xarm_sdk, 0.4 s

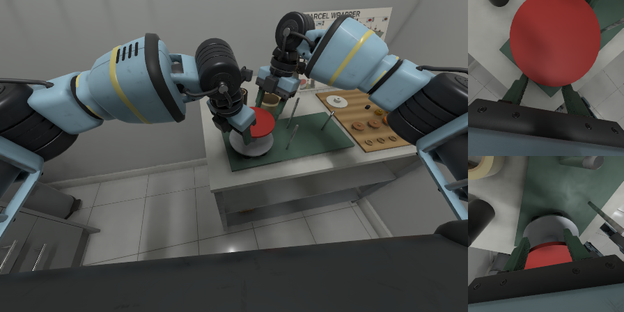R 605 -143 111, -14 19 -97, -76 -65 -2, 61. L 518 -43 111, 20 -20 -96, -76 -65 -2, 61. Base. Head -5 54. Camera 206 -6 441, 58 -5 -81, -8 -100 0
right.set_servo_cartesian([605.4, -142.9, 111.3, -178.9, 13.4, -48.9])
right.set_gripper_position(473)
left.set_servo_cartesian([517.9, -42.7, 111.3, -179.0, -16.4, -49.4])
left.set_gripper_position(469)
base.move(0.0, 0.0, 0.0)
head.move(-4.6, 54.4)

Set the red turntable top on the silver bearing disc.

right.set_servo_cartesian([602.8, -138.1, 109.1, -179.2, 14.5, -48.7])
right.set_gripper_position(468)
left.set_servo_cartesian([521.5, -45.7, 111.2, -179.1, -16.9, -49.0])
left.set_gripper_position(464)
base.move(0.0, -0.2, 0.0)
